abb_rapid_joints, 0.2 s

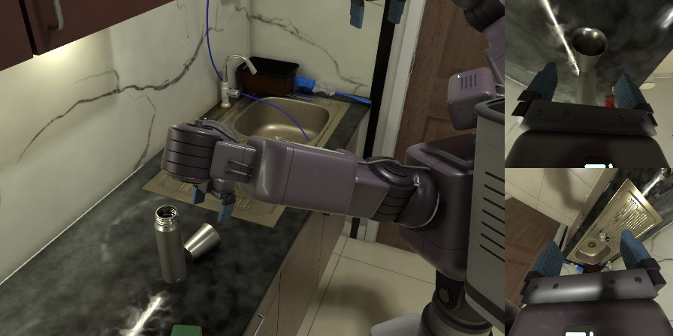R joints 133 34 -58 78 -56 115 -92, 454 72 593, 0 0 -100, 0 100 0, 94. L joints 106 100 -118 117 -94 75 -28, 466 493 132, -13 26 -96, -90 -43 0, 94. Torso joints 221. Camera -464 730 893, 78 -30 -55, -35 -94 1
T_ROB_R: MoveAbsJ [133.5,33.6,-58.0,78.1,-56.2,115.2,-92.1], vmax, fine, tool0;
T_ROB_R: g_MoveTo 94.0;
T_ROB_L: MoveAbsJ [106.2,99.7,-118.3,117.4,-93.7,75.2,-28.3], vmax, fine, tool0;
T_ROB_L: g_MoveTo 94.0;
Set_torso [220.8];

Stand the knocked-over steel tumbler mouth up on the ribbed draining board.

T_ROB_L: MoveAbsJ [104.9,99.5,-118.7,116.9,-94.4,73.7,-28.2], vmax, fine, tool0;
